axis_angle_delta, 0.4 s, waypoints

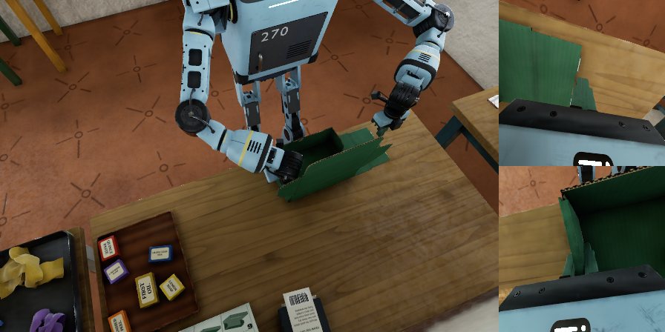R 426 -171 24, -36 -1 -93, -3 100 0, 9. L 413 261 35, 0 0 -100, -3 100 0, 0. Base. Camera 869 -407 999, -46 14 -88, 35 94 -3

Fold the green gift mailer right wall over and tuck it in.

right position: -0.1 0.0 -0.7; rotation: 0.04 1.00 0.06 1.9; gripper: 0.9
left position: 0.5 0.2 -2.1; rotation: 0.14 0.23 -0.96 0.6; gripper: 0.0
base: 0.0 0.0 0.0
